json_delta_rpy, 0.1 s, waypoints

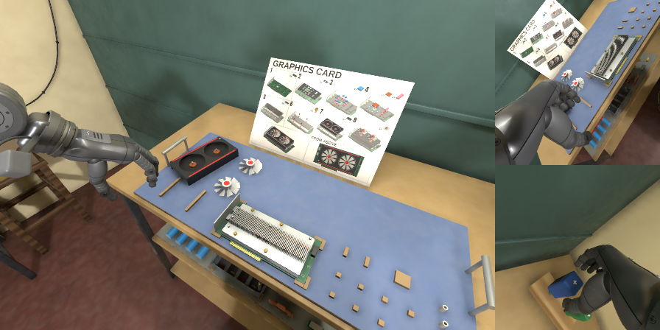R 579 -635 254, -1 2 -100, 30 -96 -2, 64, tips 15 7 124, 21 86 125, 4 86 125, -12 87 122, -28 89 109. L 413 290 182, 0 1 -100, -65 76 1, 58, tips 15 -10 124, 21 -83 126, 4 -83 125, -12 -84 122, -27 -85 109. Base. Camera 147 12 516, 73 12 -68, 14 -99 -2

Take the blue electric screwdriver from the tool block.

{"right": {"position": {"x": 0.8, "y": -2.2, "z": -9.7}, "rotation": {"roll": -0.9, "pitch": -0.2, "yaw": -0.9}, "thumb": {"thumb_x": 0.0, "thumb_y": 0.1, "thumb_z": 0.0}, "index": {"index_x": 0.0, "index_y": -0.1, "index_z": -0.3}, "middle": {"middle_x": -0.1, "middle_y": 0.4, "middle_z": 0.0}, "ring": {"ring_x": 0.0, "ring_y": -0.1, "ring_z": 0.0}, "little": {"little_x": 0.2, "little_y": 0.8, "little_z": -0.4}}, "left": {"position": {"x": -0.6, "y": 0.1, "z": 0.3}, "rotation": {"roll": -0.5, "pitch": -0.2, "yaw": -0.8}, "thumb": {"thumb_x": 0.0, "thumb_y": -0.1, "thumb_z": 0.0}, "index": {"index_x": 0.0, "index_y": -0.9, "index_z": 0.0}, "middle": {"middle_x": 0.0, "middle_y": -0.1, "middle_z": 0.0}, "ring": {"ring_x": -0.9, "ring_y": 0.1, "ring_z": 0.0}, "little": {"little_x": 0.1, "little_y": -0.1, "little_z": 0.0}}, "base": {"forward": 0.1, "left": -0.1, "turn_left": 0.0}}
